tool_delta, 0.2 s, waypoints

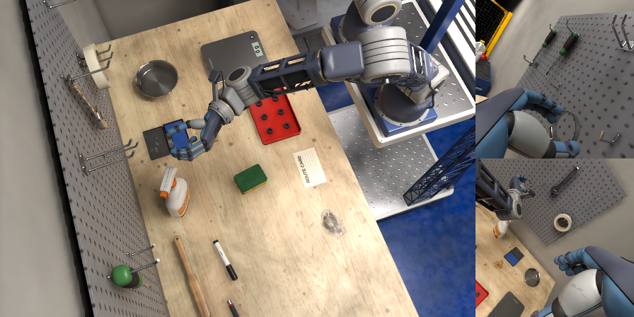R 147 817 819, 0 100 0, -95 0 -32, 81, tips 13 -10 103, 18 89 104, 3 90 105, -11 90 102. L -163 984 422, -97 4 -24, -24 8 97, 37, tips 13 -14 105, 20 -65 105, 5 -63 105, -8 -34 54. Camera 1503, -2 93 36, 100 2 0

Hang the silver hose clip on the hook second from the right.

R500499500 L513509528507503493497t500498500i500501499m500501500r500500499
